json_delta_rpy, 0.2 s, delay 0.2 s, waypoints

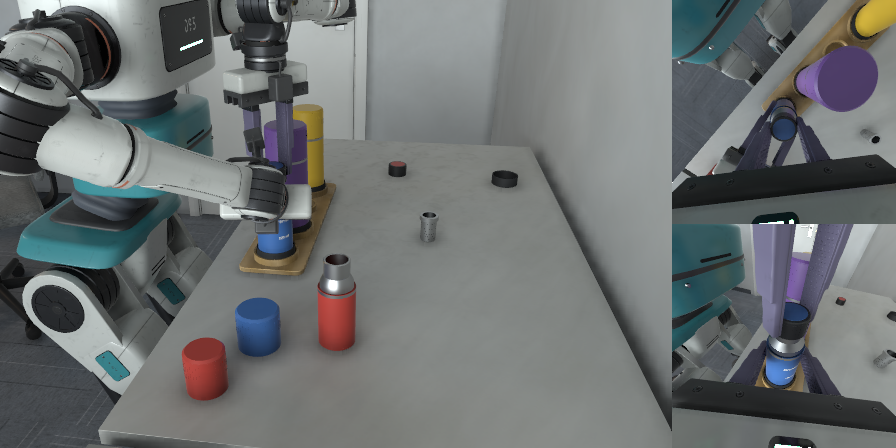R 302 -90 92, -17 85 -50, 98 19 0, 60. L 303 -93 170, 1 1 -100, 61 80 1, 45. Base. Camera 552 -970 501, -15 89 -43, 99 16 0

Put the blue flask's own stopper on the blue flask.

{"right": {"position": {"x": 0.5, "y": -0.3, "z": 0.1}, "rotation": {"roll": -0.2, "pitch": -0.4, "yaw": -0.2}, "grip": 0.39}, "left": {"position": {"x": -0.8, "y": -1.4, "z": -1.0}, "rotation": {"roll": -0.3, "pitch": 0.4, "yaw": -49.4}, "grip": 0.28}, "base": {"forward": 0.2, "left": -0.1, "turn_left": 0.0}}
